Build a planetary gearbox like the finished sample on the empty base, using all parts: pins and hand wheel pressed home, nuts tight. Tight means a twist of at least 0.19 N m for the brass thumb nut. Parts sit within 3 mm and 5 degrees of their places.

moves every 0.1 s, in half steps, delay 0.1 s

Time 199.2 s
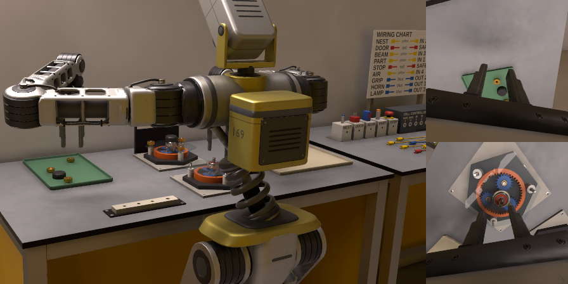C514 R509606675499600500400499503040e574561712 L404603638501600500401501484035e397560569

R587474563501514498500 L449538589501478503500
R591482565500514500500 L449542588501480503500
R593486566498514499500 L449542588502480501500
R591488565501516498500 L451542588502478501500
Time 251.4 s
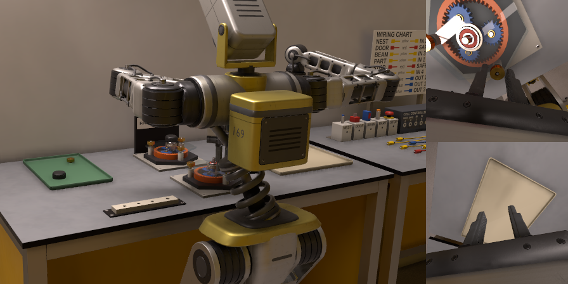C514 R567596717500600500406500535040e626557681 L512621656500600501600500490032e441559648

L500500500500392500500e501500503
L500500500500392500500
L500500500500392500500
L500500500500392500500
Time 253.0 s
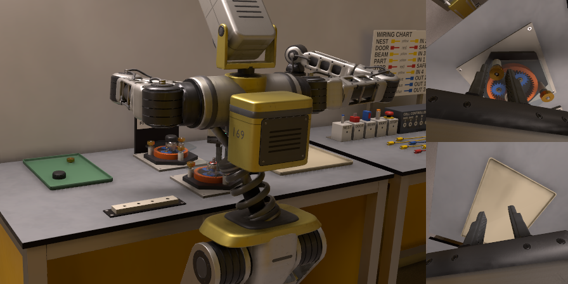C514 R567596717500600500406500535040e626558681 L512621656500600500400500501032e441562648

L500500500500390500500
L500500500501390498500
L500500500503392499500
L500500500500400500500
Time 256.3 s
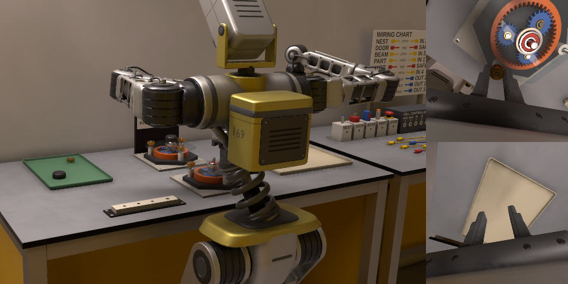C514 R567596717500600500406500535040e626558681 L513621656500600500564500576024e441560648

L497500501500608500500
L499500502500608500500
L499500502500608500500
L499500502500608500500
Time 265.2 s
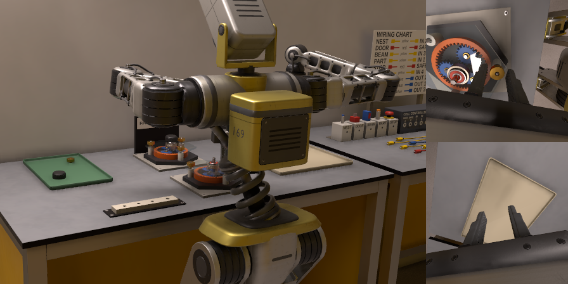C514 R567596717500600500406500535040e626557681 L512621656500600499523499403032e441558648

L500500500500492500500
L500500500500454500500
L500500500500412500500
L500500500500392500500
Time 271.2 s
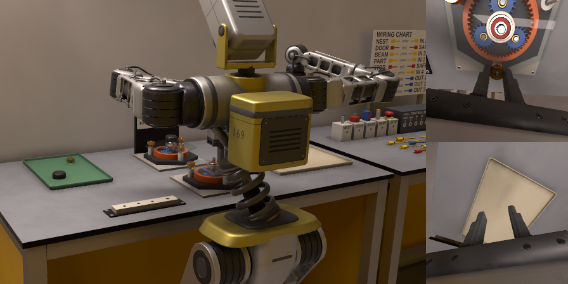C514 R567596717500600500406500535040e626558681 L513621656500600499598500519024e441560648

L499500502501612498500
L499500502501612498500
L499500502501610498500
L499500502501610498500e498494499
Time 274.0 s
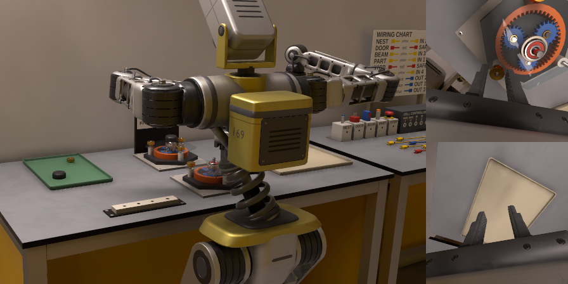C514 R567595717500600500406500535040e626558681 L512621656500600499511501599032e441561648

L500500500500390500500
L500500500500388500500e500500500
L500500500500388500500
L500500500500390500500
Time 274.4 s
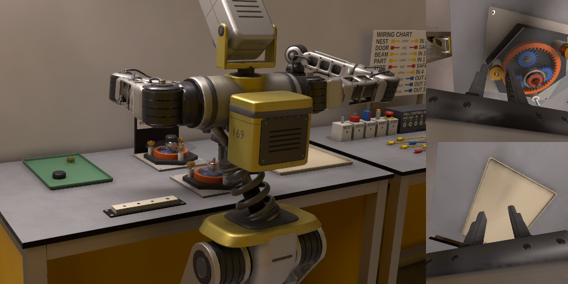C514 R567596717500600500406500535040e626558681 L512622656501600500442500581032e441562648

L500500500500390500500
L500500500500390500500
L500500500500390500500e500502500
L500500500500388500500
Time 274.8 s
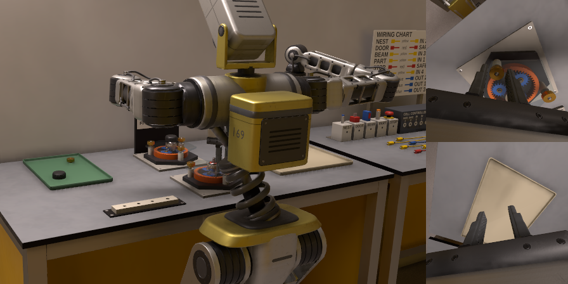C514 R567595717500600500406500535040e626558681 L512621656500600500400500503032e441563648

L500500500498388499500
L500500500498390499500
L500500500499390502500
L500500500499388502500e504500501
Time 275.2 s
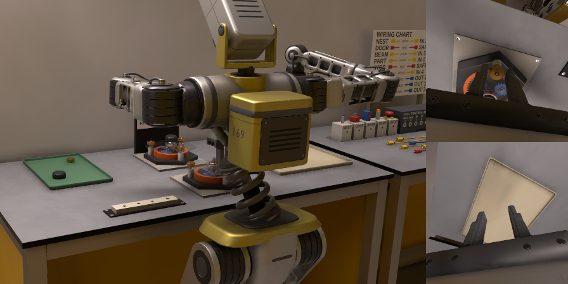C514 R567596717500600500406500535040e626558681 L512621656500600500430500428032e441565648

L500500500500396500500
L500500500500436500500
L500500500500476500500
hold
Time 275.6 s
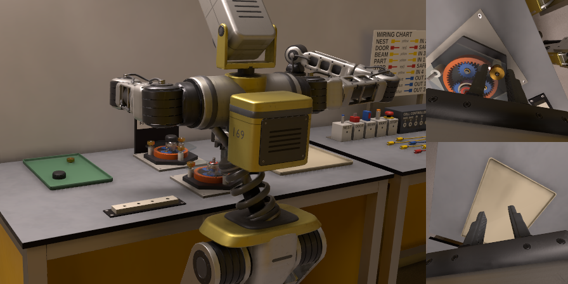C514 R567596717500600500406500535040e626558681 L512621656500600499473499404032e441565648

hold
L498500499
L498500499502502501468
hold
L500500500500500500500
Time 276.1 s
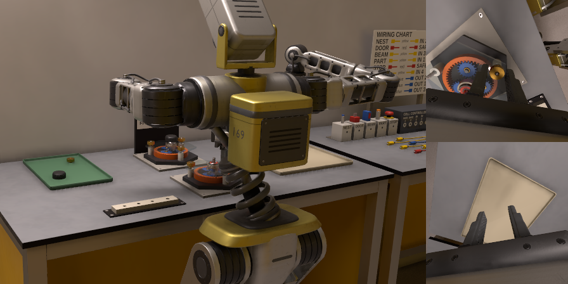C514 R567596717500600500406500535040e626558681 L512622656500600500473500404024e441565648

hold
L500500500500508500500
L500500500500546500500
L500500500500586500500
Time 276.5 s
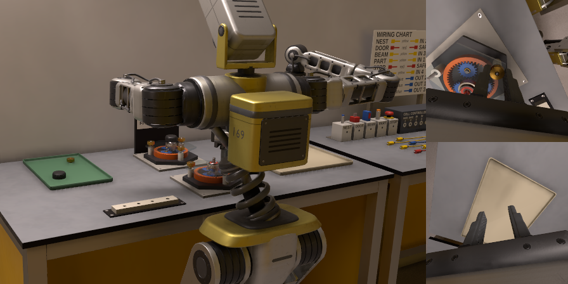C514 R567596717500600500406500535040e626558681 L512622656500600500460500408024e441565648

L500500500500606500500
L500500500500610500500
L499500497500610500500
L499500497500610500500
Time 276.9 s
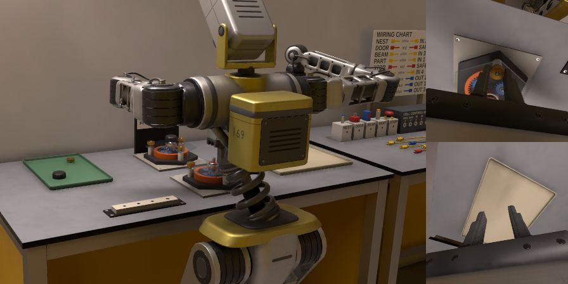C514 R567596717500600500406500535040e626558681 L512622657500600500406500465024e441564648

L499500497500610500500e502488501
L499500497500610500500
L497500497499610502500
L496500499499610502500
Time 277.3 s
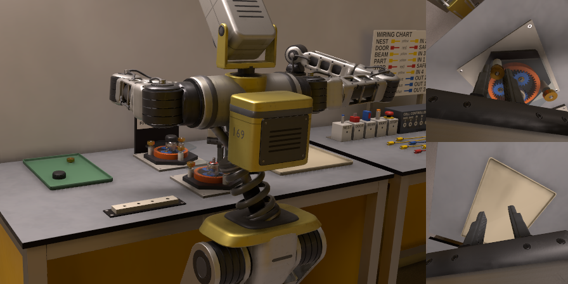C514 R567596718500600500406500535040e626558681 L513622657500600501406500535024e441562648

L496500499499610502500
L496500499499610502500
L496500499499610502500
L496500499499610502500
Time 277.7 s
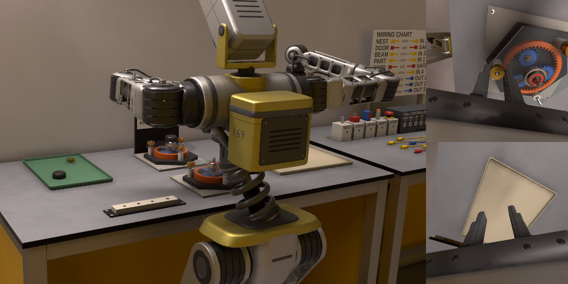C514 R567596717500600500406500535040e626558681 L513622656501600500462500592024e441562648

L496500500499610502500e499486502
L496500500501610503500
L496500500501610503500
L496500500500610500500
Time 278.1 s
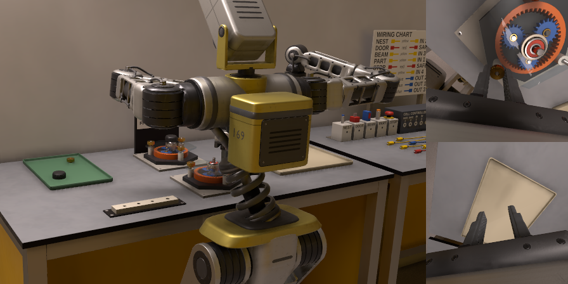C514 R567596717500600500406500535040e626558681 L513622656500600500551500586024e441560648

L496500500500610500500
L495500502502610501500
L497500503502610501500
L497500503502610501500
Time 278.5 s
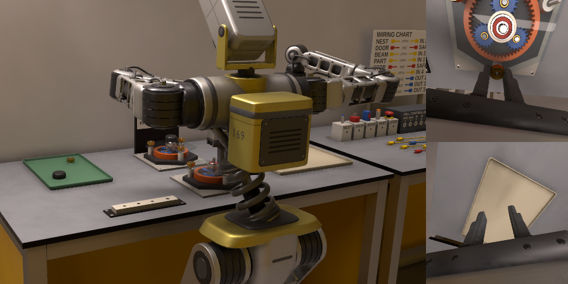C514 R567595717500600500406500535040e626558681 L513622656500600500598500522024e441560648

L497500503502610501500e500490500
L497500501500610500500
L498500499499612502500
L497500501500612500500
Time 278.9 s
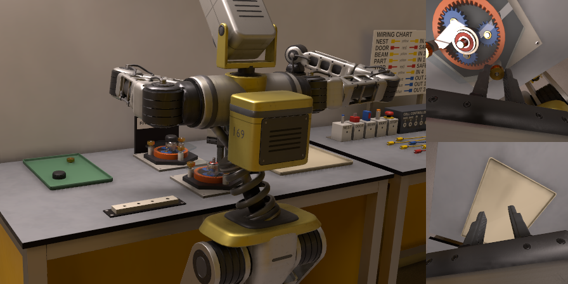C514 R567596717500600500406500535040e626558681 L512622656500600500583500444025e441558648

L499500502500612500500
L497500501500604500500
L497500501500566500500
hold
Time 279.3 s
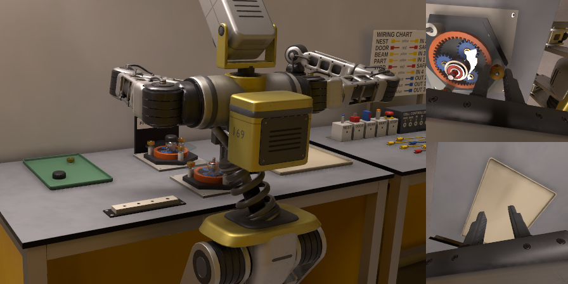C514 R567596717500600500406500535040e626558681 L512622656500600500531500405025e441558648

hold
L500500500502502501500
hold
hold
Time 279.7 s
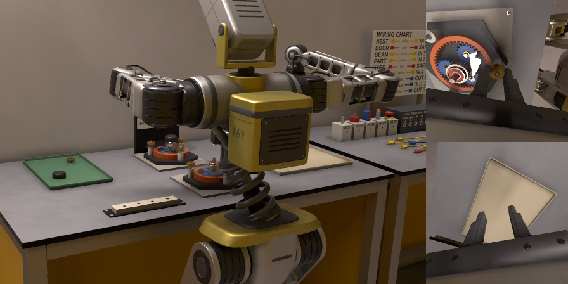C514 R567596717500600500406500535040e626558681 L512622656500600500527500404024e441558648

L500500500500500500510
L500500500500500500508
hold
hold
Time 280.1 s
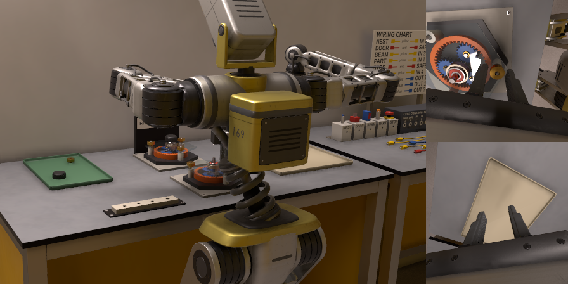C514 R567596717500600500406500535040e626558681 L512622656500600500527500404032e441558648

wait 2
L502490501
L502480501
L500470500
L495464502500498500500
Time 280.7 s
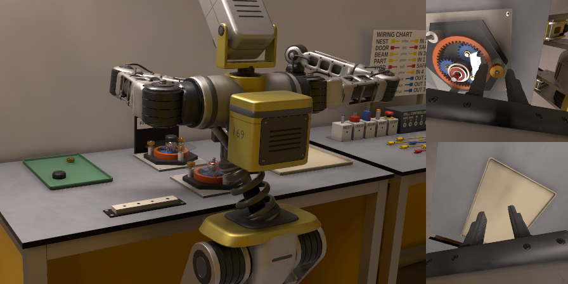C514 R567596717500600500406500535040e626558681 L512619656500600500527500404032e441556648

L482456508501486498500
L464452516501472496503e461470479
L445462526502464494500
L432480532502462494500
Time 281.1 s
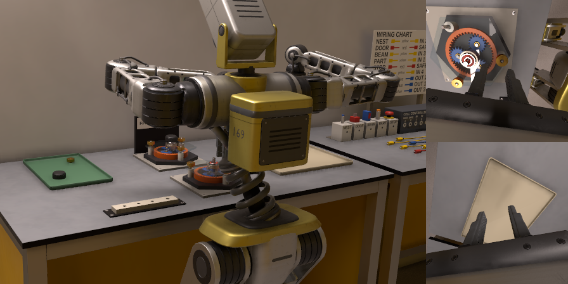C514 R567596717500600500406500535040e626558681 L507609659502600501540500408035e433551644

L424496535501462496500
L422502536501462496500
L422506536504462495500
L422510535504462495500
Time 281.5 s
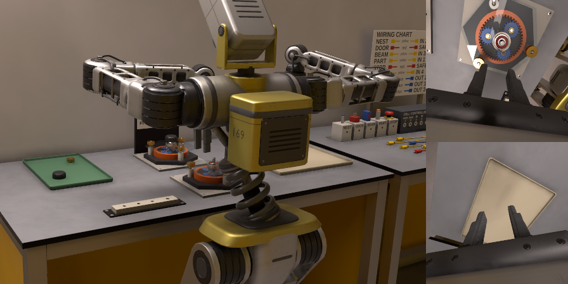C514 R567596717500600500406500535040e626558681 L490608666505600504564500423035e420553634

L422512535503462497500
L422512536505462498500
L424510537505462498500e468504462
L422510536505462498500e471500463
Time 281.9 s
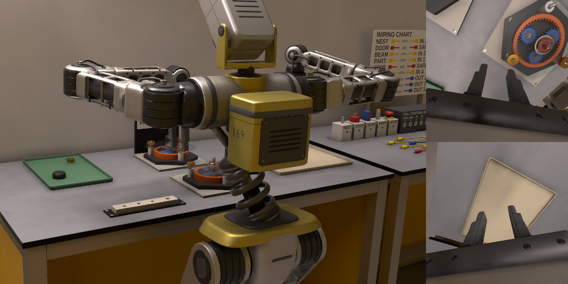C514 R567596717500600500406500535040e626558681 L473611674506599509583500445035e411555625

L422510536504462500500
L422512536504462500500
L422510536505462498500
L422510536505462498500
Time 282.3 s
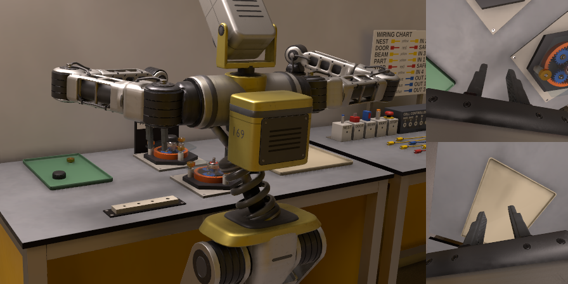C514 R567596717500600500406500535040e626558681 L456613682504599513596500471035e407557619

L422510536506462500500
L420510536506460500500
L420510536506460500500
L420510536506462500500
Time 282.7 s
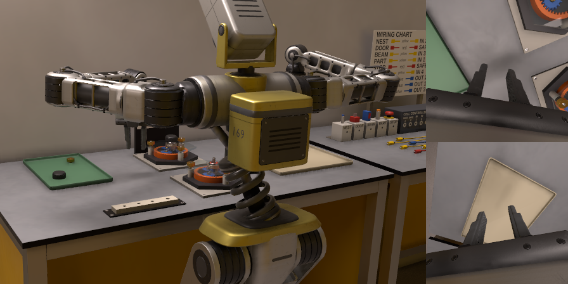C514 R567596717500600500406500535040e626558681 L439615689500598518600500500035e405559615

L422512536506462502500e498502499
L420510536506462502500e502498505
L422508536506462502500
L421510534506462502500
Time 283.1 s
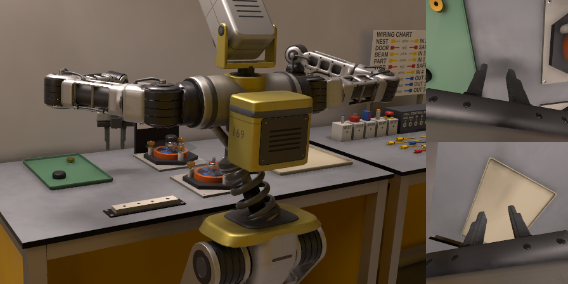C514 R567596717500600500406500535040e626558681 L422617697494598521596500528035e406559616

L421512534506462502500
L420512536505462504500
L421516534505462504500
L423518533505462504500
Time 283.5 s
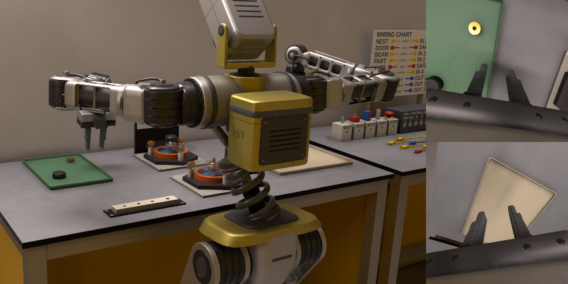C514 R567595717500600500406500535040e626558681 L404620704486597521584500554035e409562621

L426524532505464504500
L435528529504466506500
L456530520504474506500
L476526512503482503500
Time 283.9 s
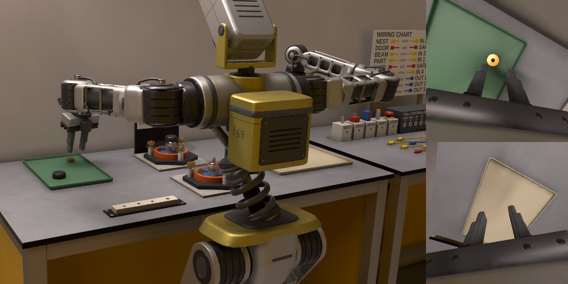C514 R567596717500600500406500535040e626558681 L389626710478596519567500574035e415566629

L490516505
L499506502
L500500500
hold
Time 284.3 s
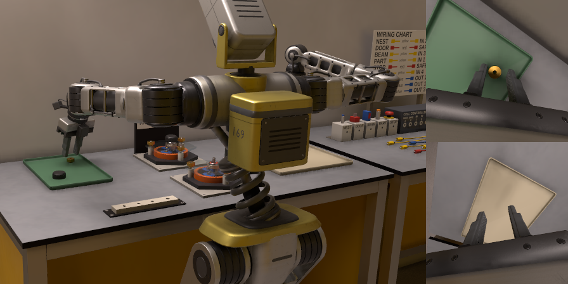C514 R567596717500600500406500535040e626558681 L387628711476595519563500578035e417567631

hold
L499506497
L497514497502498501500
L497520497
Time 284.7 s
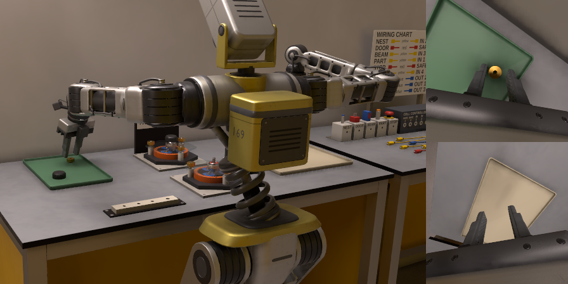C514 R567596717500600500406500535040e626558681 L387630711476595519562500578035e416568630

L501522498
L502514501
hold
hold
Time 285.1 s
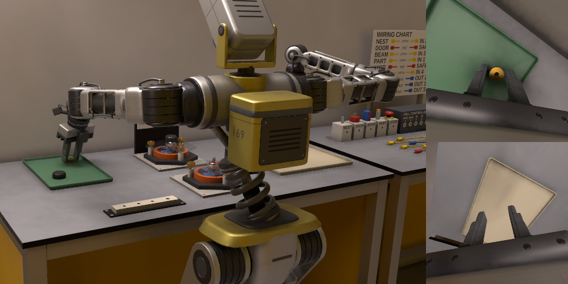C514 R567596717500600500406500535040e626558681 L387633710476595520562500578035e417569630

L498500499500500500465
hold
L500500500
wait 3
L500484500
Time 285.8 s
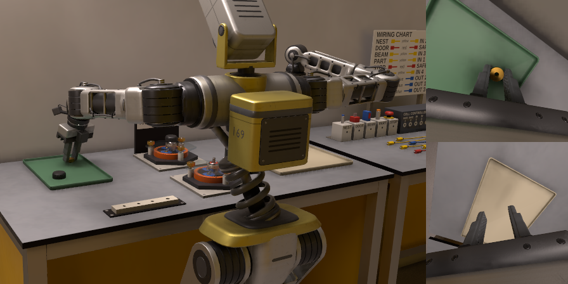C514 R567596717500600500406500535040e626558681 L387633710476595520562500578024e417569630

L503468499500498500500
L517458496499486502500e493470497
L535460492498472499500
L551466490500464500500
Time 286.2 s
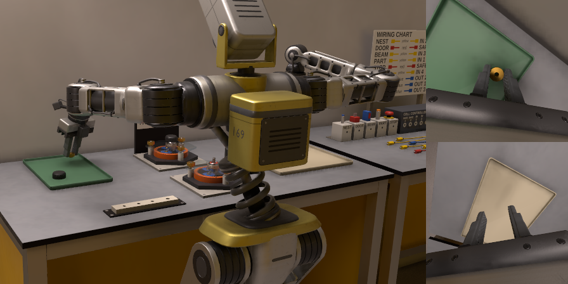C514 R567595717500600500406500535040e626558681 L389626710474595518556500583024e415564630

L560476484500462500500
L562484483500462500500
L564488484498462499500
L568492485498462499500
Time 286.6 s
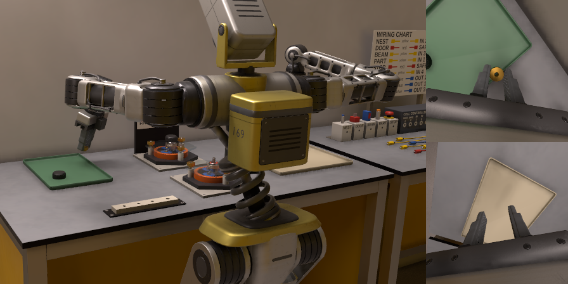C514 R567596717500600500406500535040e626558681 L402621707470595510531500595024e415561630

L568492485500464500500
L566492485500464500500e515490517
L566494485500462500500e518488520
L568494483500462500500
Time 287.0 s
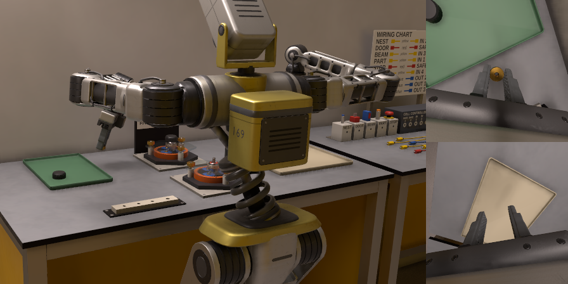C514 R567596717500600500406500535040e626558681 L416620704468595501504500600024e419559633

L567494483498462499500
L567494483498462499500
L568496485500462500500
L568494485500462500500
